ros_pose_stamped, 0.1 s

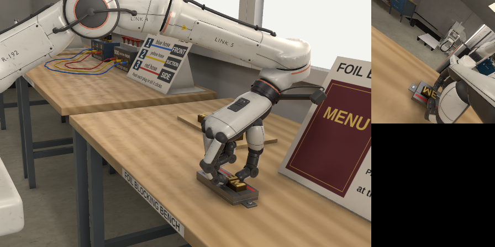R 560 -290 17, -6 0 -100, -100 6 6, 10, tips 25 44 154, 26 85 156, 9 64 89, -14 60 80, -31 59 73. Camera 52 -937 393, 50 81 -29, 86 -52 3
pose: {position: {x: 0.5599, y: -0.2905, z: 0.0169}, orientation: {x: 0.687, y: -0.726, z: -0.022, w: 0.022}}
gripper: {position: 0.0098}
thumb: {thumb_x: 0.0246, thumb_y: 0.0438, thumb_z: 0.1540}
index: {index_x: 0.0256, index_y: 0.0855, index_z: 0.1560}
middle: {middle_x: 0.0092, middle_y: 0.0642, middle_z: 0.0893}
ring: {ring_x: -0.0140, ring_y: 0.0601, ring_z: 0.0796}
little: {little_x: -0.0308, little_y: 0.0591, little_z: 0.0725}

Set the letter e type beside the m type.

pose: {position: {x: 0.5602, y: -0.2924, z: 0.0173}, orientation: {x: 0.687, y: -0.726, z: -0.021, w: 0.021}}
gripper: {position: 0.0000}
thumb: {thumb_x: 0.0256, thumb_y: 0.0490, thumb_z: 0.1518}
index: {index_x: 0.0264, index_y: 0.0802, index_z: 0.1534}
middle: {middle_x: 0.0093, middle_y: 0.0643, middle_z: 0.0893}
ring: {ring_x: -0.0142, ring_y: 0.0605, ring_z: 0.0791}
little: {little_x: -0.0302, little_y: 0.0591, little_z: 0.0726}
